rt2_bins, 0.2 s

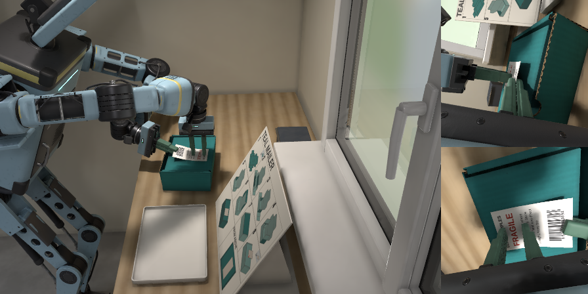R 564 -14 90, 2 0 -100, -100 -2 -2, 25. L 481 -12 91, 92 -29 -25, -26 0 -97, 0. Base. Camera 753 -1312 876, -8 86 -51, 100 8 -2

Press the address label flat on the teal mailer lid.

0 128 128 126 128 128 128 198 128 128 128 128 128 128 255 128 128 128
